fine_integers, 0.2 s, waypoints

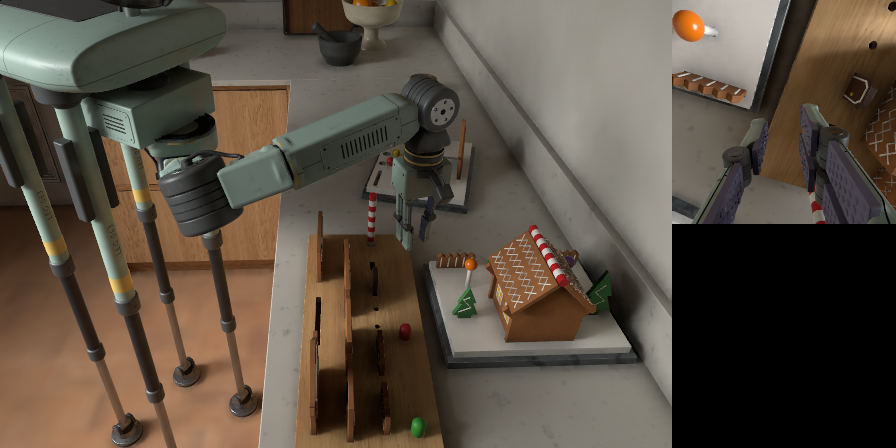R 694 75 109, -1 0 -100, -62 -78 0, 26. Base. Camera 977 -648 682, -43 69 -59, 85 53 0
69438,7468,10919,-29656,10330,96,2638,0,0,0

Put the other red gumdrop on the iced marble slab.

71368,2376,10489,-28988,12058,82,2638,6,14,-2
